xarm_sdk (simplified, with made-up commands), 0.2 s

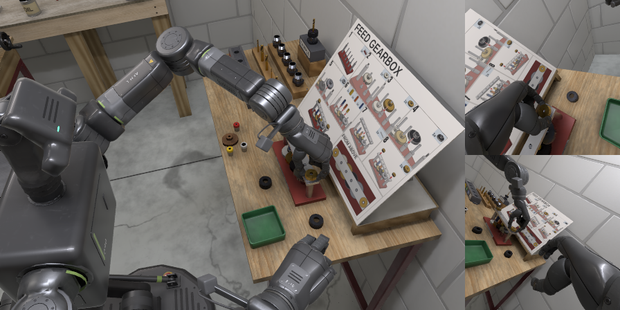R 518 -190 165, 37 34 -86, 64 58 50, 51, tips 15 14 124, 23 79 126, 6 79 125, -10 40 66, -21 39 59. L 601 54 108, 0 1 -100, -86 50 0, 12, tips 16 -28 124, 15 -66 126, 7 -44 65, -9 -41 58, -21 -40 52. Base. Camera 404 -448 782, 2 67 -74, 98 -14 -10
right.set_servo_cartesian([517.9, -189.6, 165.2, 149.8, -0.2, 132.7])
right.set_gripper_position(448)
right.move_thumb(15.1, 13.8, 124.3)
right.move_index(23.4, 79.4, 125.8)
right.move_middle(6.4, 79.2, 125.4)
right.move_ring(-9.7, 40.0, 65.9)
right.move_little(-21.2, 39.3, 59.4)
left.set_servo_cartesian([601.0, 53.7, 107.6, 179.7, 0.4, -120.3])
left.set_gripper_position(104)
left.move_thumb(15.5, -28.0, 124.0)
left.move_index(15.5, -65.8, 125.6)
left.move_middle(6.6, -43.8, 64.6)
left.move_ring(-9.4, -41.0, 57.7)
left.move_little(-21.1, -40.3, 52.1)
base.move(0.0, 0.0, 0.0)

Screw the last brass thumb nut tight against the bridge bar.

right.set_servo_cartesian([517.3, -189.7, 165.8, 149.8, 0.0, 132.7])
right.move_thumb(15.2, 14.5, 124.3)
right.move_index(23.4, 80.0, 125.0)
right.move_middle(6.4, 78.4, 125.3)
right.move_ring(-9.8, 39.9, 65.8)
right.move_little(-20.9, 39.1, 58.9)
left.set_servo_cartesian([601.3, 53.9, 108.5, 179.9, 0.0, -141.8])
left.set_gripper_position(0)
left.move_thumb(15.7, -41.4, 120.3)
left.move_index(17.1, -50.2, 121.0)
left.move_middle(6.6, -44.8, 62.6)
left.move_ring(-10.4, -42.0, 55.7)
left.move_little(-20.8, -40.4, 51.8)
